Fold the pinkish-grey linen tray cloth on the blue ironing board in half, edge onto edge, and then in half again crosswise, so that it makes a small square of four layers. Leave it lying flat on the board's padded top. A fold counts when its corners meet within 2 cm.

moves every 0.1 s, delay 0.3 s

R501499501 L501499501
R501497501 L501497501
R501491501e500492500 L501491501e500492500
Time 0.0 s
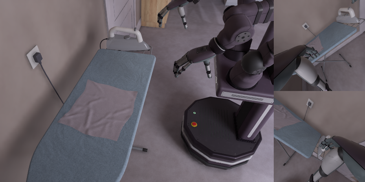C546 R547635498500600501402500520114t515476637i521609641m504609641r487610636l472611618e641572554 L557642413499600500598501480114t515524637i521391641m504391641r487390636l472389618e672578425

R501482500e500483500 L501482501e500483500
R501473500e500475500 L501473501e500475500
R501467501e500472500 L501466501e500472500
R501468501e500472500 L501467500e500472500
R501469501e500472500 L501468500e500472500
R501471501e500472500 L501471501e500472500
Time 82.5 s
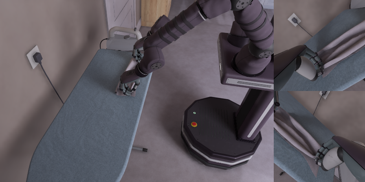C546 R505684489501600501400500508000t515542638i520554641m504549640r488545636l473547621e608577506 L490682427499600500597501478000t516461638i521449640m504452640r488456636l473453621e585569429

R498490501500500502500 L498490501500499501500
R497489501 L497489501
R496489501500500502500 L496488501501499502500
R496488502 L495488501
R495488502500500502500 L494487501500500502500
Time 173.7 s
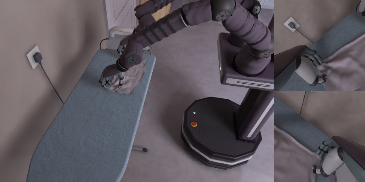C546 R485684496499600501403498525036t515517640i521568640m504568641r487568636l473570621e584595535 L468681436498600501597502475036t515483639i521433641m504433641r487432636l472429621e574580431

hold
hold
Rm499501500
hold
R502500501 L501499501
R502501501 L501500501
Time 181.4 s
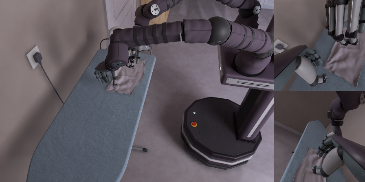C546 R496665456496599486455486412036t515516640i521568640m504567641r487568636l473570621e588591528 L466669430500600501565501424036t515484639i521433640m504433640r487432636l472429621e570595416

R502501508
hold
hold
hold
hold
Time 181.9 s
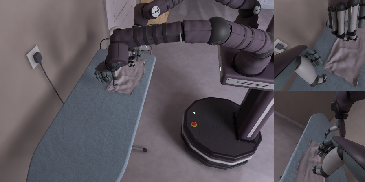C546 R497667463499600500454499411036t515516640i521568640m504567641r487568636l473570621e587592527 L466670430500600501565501424036t515484639i521433640m504433640r487432636l472429621e570595416

R502501501 L502499504500502500500
R501503501500499500500 L503499508500505500500
R501506501500498500500 L503499512500508501500
R501508500 L503499514500510501500
R501509500500497501500 L504499516500511501500
R500509500500497501500 L505498519500512501500
R500510500500497501500 L505498521499514502500
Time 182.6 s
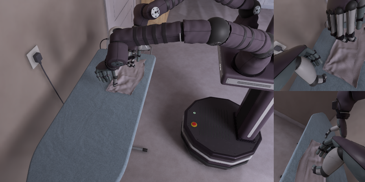C546 R497668463500600500455500411036t515516640i521568640m504567641r487568636l473570621e587593527 L467670431500600501562501421036t515484639i521433640m504433640r487432636l472429621e570596416

R500511500500497501500 L505499523499515502500
R500511500500496501500 L505499525499517502500
R500511500501496501500 L506499526500518502500
R500510500501496501500 L506500527500519501500
R501510499500496501500 L507501527500519502500
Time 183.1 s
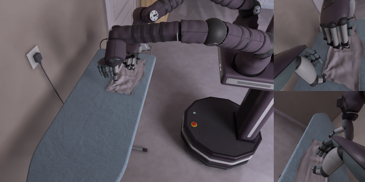C546 R496672463499600500458500409036t515516640i521568640m504567641r487568636l473570621e586596527 L468670439498600500546501411036t515484639i521433640m504433640r487432636l472429621e568598418

R501510500500495501500 L506501528499519502500
R501509500500495501500 L506502529499520502500
R501508501500495501500 L506503528499520502500
R501508500500496501500 L506505527500520502500
R500507500500496501500 L505505525500520502500
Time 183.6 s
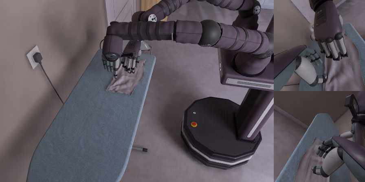C546 R495677462498600501464500407036t515516640i521568640m504567641r487568636l473570621e584600526 L470670450495600501522502402036t515484639i521433640m504433640r487432636l472429621e565601422

R500506500500496501500 L505507523500519502500
R500506500 L504508521499518501500
R501506500500498500500 L505509518499515501500
R502505500 L504510516499510501500
R501504501 L504510513
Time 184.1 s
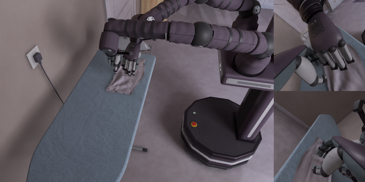C546 R495680462496600501470500405036t515516640i521568640m504567641r487568636l473570621e583603526 L471672460493600502493502400036t515484639i521433640m504433640r487432636l472429621e561607430

R502504501 L503510510
R501504501 L502511508
R502503501 L502511506
R502503501 L502511505
R502502501 L502509503
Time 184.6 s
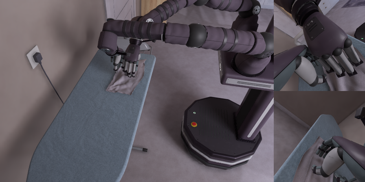C546 R495683462496600501472500404036t515516640i521568640m504567641r487568636l473570621e582605526 L472677466492600502479500402036t515484639i521433640m504433640r487432636l472429621e558611435

R501502501 L501508502
L501505501
hold
hold
hold
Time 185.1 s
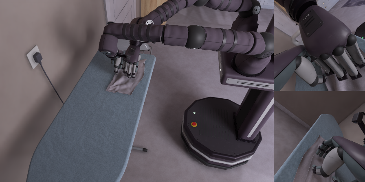C546 R495685462496600501471500404036t515516640i521568640m504567641r487568636l473570621e582606526 L472681468492600502479501402036t515484639i521433640m504433640r487432636l472429621e558613435

hold
hold
hold
L503499501
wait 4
R502500500 L501500501
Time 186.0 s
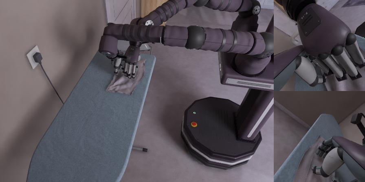C546 R495685462496600501471500404036t515516640i521568640m504567641r487568636l473570621e582606526 L472682468492600502479501402036t515484639i521433640m504433640r487432636l472429621e558613435

R502503500 L501504501
R503505500 L501506502
R502506501 L501506502
R502505501 L501505501
R501504501
R501505501 L501504500500500500500i499499501
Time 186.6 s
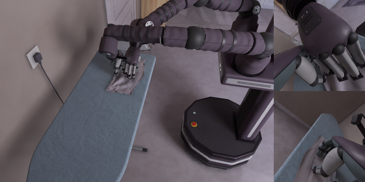C546 R495686462496600501471500404036t515516640i521568640m504567641r487568636l473570621e582607526 L472684468492600502479501402036t515484639i521433640m504433640r487432636l472429621e557614436

R501504501 L501503500
Li499498501
Ri499500501
R502503501 Lt501500501i500498502
L501502500
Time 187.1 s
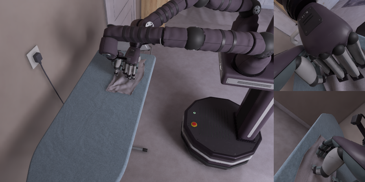C546 R495687462496600501471500404036t515516639i521567640m504567641r487568636l473570621e581607525 L472684468492600503479501402035t515484639i521434640m504433640r487432636l472429621e557615436

Li500497502
Rt501501501 Li500497501
hold
Li500497501
Rt501501500i501501500
Li500496501
hold
hold
R502503501501500500500 L501502501500500500500t501501499
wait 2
Lt499500500
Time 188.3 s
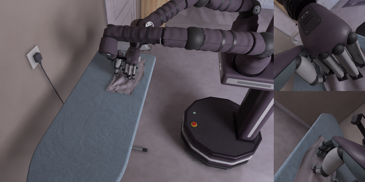C546 R495686462496600501471500404036t515517640i521568641m504567641r487568636l473570621e582607525 L472684468492600503479501402035t515483640i521433641m504433640r487432636l472429621e557615436

hold
Ri499500501 L501502501
hold
Li501496501
Rt500500499
hold
Li500496501
Ri501501500
Rt500500501 L502503501
R501504502500500500500
L501504501
L501504501500500500500
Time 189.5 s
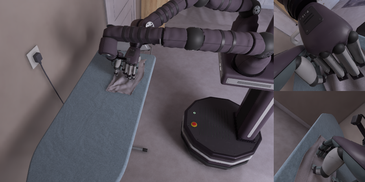C546 R495687462496600501471500404035t516517639i521567640m504567641r487568636l473570621e582607525 L472684468492600503479502402036t515484639i521433640m504433640r487432636l472429621e557616436

R502505501t499499500
hold
Rt499503500i500499500m500499500r500494500l500494500 Lt500497500i500500501m500501500r500505500l500506500
Rt500510499i499495499m500497499 Lt501490499i499504499m501503499
Rt501516497i499492498m500496498 Lt501483497i499508498m501505498r500504500
Rt501517497i499492498m500496499r500498500 Lt502483497i499509498m500505499r500503500l500502500
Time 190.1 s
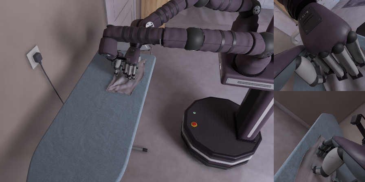C546 R495687462496600501471500404035t516517639i521567640m504567641r487568636l473570621e582607525 L472684468492600504479502402036t515484639i521432640m504433640r487432636l472429621e557616437

Rt501511498m500497500r500497500l500498500 Lt501494499i500504500r500503500l500503500
Rt500502500i500499500m500498500r500496500l500496500 Lt499507502i501499502m500501501r500504500l500504500
Rt499497501i501500501m500498500r500496500l500496500 L501503499t499511503m500500501r500504500l500504500
Rt499496502i501501502m500499501l500497500
Rt499495502r500498500 Lt500505501r500502500l500502500
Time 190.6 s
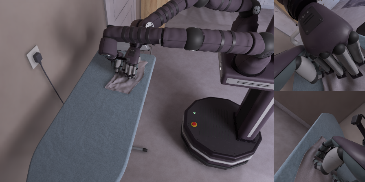C546 R495687462496600501471500404013t516532637i520559638m504562639r487560636l473563621e582607525 L472684469492600504479502402014t516468637i520440639m504439639r487439636l472437621e557616437

Rm500499501r500498500l500498500
Rr500498500l500498500 Lm500501500
Rm500499500r500498500
Rl500499500
R502503502
R502500502t500494501r500502500l500501500 L502504499
R502498502500499500500t500490501i500506501m500504500r500508500l499507500
R503494501t500487501i500510501m500508500r500511500l500509500
R504491501t500489501i500509501r500510500l500509500
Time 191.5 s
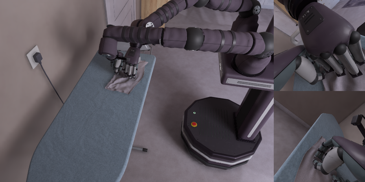C546 R495687462496600501471500404013t515530638i521557639m504559640r487555636l473558621e582607525 L472684469492600504479502402019t515474638i521439639m504439640r487443636l472441621e557616437

R506490499i500506501l500507500
R510492498i500501500
R513495496t499500500
R515497496t500501500
R515500496
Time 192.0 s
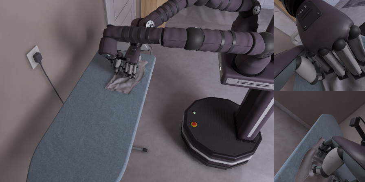C546 R496685462496600501472500404037t515516639i521568641m504567640r487568636l473570621e582604526 L472684469492600504479502402019t515474638i521439639m504439640r487443636l472441621e557616437

R514501497
R510503498
R506503499
R503503500
hold
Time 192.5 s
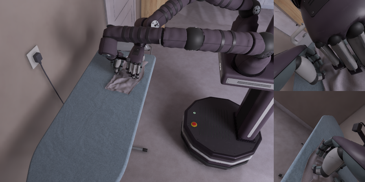C546 R501684460496600501472500404036t515517639i521568640m504567640r487568636l472571621e584599528 L472684469492600504479502402019t515474638i521439639m504439640r487443636l472441621e557616437

hold
hold
hold
R501501501
R501504501
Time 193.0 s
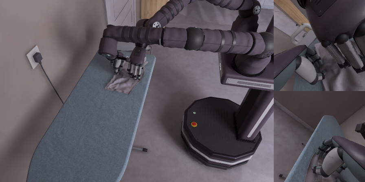C546 R502685460496600501472500404036t515517639i521568640m504567640r487568636l472571621e584599528 L472684469492600504479502402019t515474638i521439639m504439640r487443636l472441621e557616437

R500506501499501500500
R500506501
R500506501
R501507501
R501506501
Rt499500501
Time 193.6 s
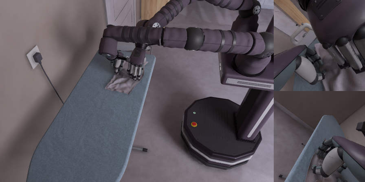C546 R502687460496600500471499404036t516516639i521567640m504567640r487568636l472571621e584600528 L472684469492600504479502402020t515474638i521439639m504439640r487443636l472441621e557616437

R501505501i500500501
Rt499501501
R501505501
Ri500501500
R501504501t498501500
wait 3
R501504501500500500500i500501501
hold
Ri500502500
Rt498502499
hold
Rt498502500
hold
Ri500502501
R501504501
hold
hold
Rt499501500r500497500l500496500
Rt500507499i500497500m500499500r500495500l500494500
Rt501514497i500493498m500497499
Rt501519496i500491497m500495498
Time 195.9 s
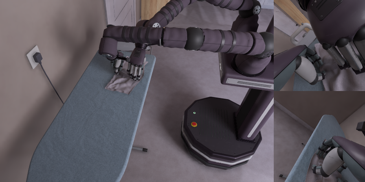C546 R502687460496600501471500404036t515516640i521567640m504567640r487568636l472571621e584600527 L472684469492600504479502402020t515474638i521439639m504439640r487443636l472441621e557616437

R502504502501499500500t501513498i500492498m500495499r500498500l500498500
R502503502t500504500i500496500r500497500l500497500
Rt500497501i500499501m500498501r500496500l500496500
Rt500495502i500500502r500496500l500496500
Rt500495502m500499501r500496500l500497500
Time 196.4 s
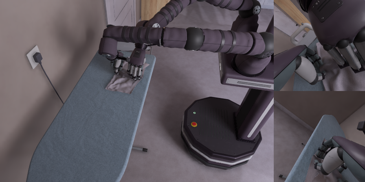C546 R502687459496600501471499404012t516533636i521559638m504562639r487562636l472565621e583600528 L472684469492600504479502402020t515474638i521439639m504439640r487443636l472441621e557616437

R502504502t500495502l500498500
Rt499493502i500502502r500498500l500498500
Rt499494501r500498500l500498500
Ri500502501
Rt500500501i500500501m500498500 Lt500499500i500501500m500501500
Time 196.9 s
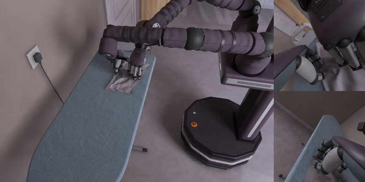C546 R502687459496600501472500404013t516531638i521558639m504560640r487556636l472559621e584600527 L472684469492600504479502402020t515474638i521439639m504439640r487443636l472441621e557616437

R501504502t501506499i500497499m500497499 Lt500493499i500504499m500502499
Rt501511498i500494499m500496499 Lt501486497i499507498m500504499
R502504502t501511497i500494498m500496499r500499500l500499500 L501503500t501486497i499508498m500504499r500501500
Rt501512496i500494498m500496499r500498500l500498500 Lt501489497i500506499m500504499r500502500l500502500
Rt501508498i500494499m500496500r500497500l500497500 L501502500t501493498i500506499m500504499r500503500l500503500
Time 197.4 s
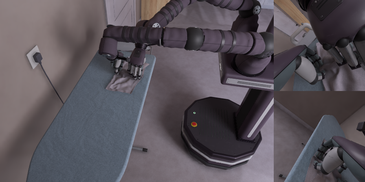C546 R501687460496600501472500404011t515530638i521556639m504558639r487555636l472557621e584600527 L472684468492600504479502402015t515471638i521441639m504441639r487443636l472441621e557616437

R502503502m500497500 Lr500503500l500503500
Rt501507498i499494499r500498500l500498500 Lt501495499i499506499m500504500r500503500l500503500
Rt501509497i499493498m500497499r500498500l500498500 L502503499
Ri499492498r500498500l500498500 Lt501494499i500506499
Lt501493498i500507498m500504499r500502500l500502500
